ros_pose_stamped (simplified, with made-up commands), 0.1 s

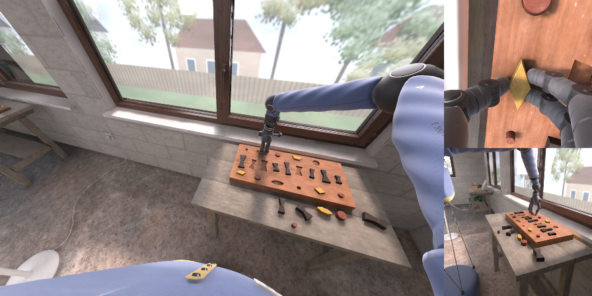R 888 -35 64, 0 1 -100, -99 -12 0, 20, tips 0 -22 176, 15 21 178, -15 21 178. Base. Camera 137 20 788, 67 21 -71, 29 -96 0
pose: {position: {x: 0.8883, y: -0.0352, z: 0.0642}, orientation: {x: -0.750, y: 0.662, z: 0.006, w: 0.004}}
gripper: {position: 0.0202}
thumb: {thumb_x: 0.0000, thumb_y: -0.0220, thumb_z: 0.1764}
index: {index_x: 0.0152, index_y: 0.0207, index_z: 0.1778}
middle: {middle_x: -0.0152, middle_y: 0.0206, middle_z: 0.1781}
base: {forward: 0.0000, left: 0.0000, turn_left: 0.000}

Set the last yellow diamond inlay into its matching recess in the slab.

pose: {position: {x: 0.8881, y: -0.0352, z: 0.0637}, orientation: {x: -0.750, y: 0.662, z: 0.007, w: 0.004}}
gripper: {position: 0.0243}
thumb: {thumb_x: 0.0000, thumb_y: -0.0247, thumb_z: 0.1764}
index: {index_x: 0.0152, index_y: 0.0232, index_z: 0.1778}
middle: {middle_x: -0.0152, middle_y: 0.0232, middle_z: 0.1780}
